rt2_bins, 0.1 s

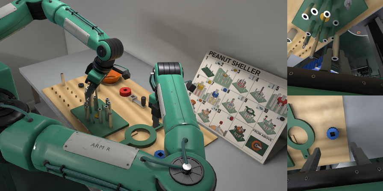R 483 -382 150, 0 0 -100, -17 -98 0, 70. L 445 -54 176, -19 40 -90, -90 -44 0, 15. Camera -71 -777 723, 63 55 -54, 66 -75 1

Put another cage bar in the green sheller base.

0 128 128 128 128 128 128 93 128 127 121 128 128 128 229
